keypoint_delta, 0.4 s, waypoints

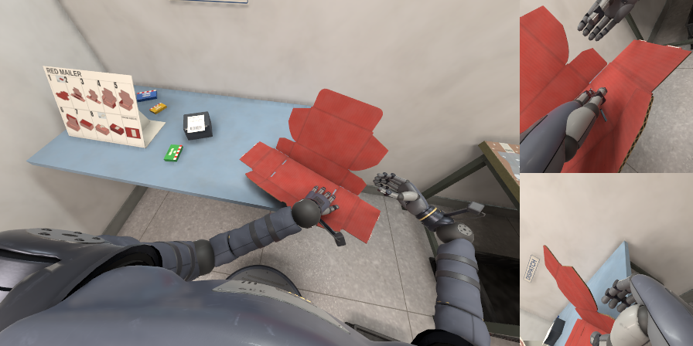R 414 503 311, -94 -2 35, 35 11 93, 44, tips 15 17 125, 21 76 126, 4 77 125, -13 78 122, -27 79 110. L 201 613 246, -1 100 7, -72 4 -70, 27, tips 55 -104 74, 27 -143 96, 8 -148 108, -18 -145 97, -40 -123 85. Base. Camera 1405, 0 82 57, 100 0 0

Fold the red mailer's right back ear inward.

R498509501502507504499516494t500500500i500499500m500500500r500499500l500499500 L491464517502497491490502483t500500500i500500500m498510508r500500500l500500500 B500500500
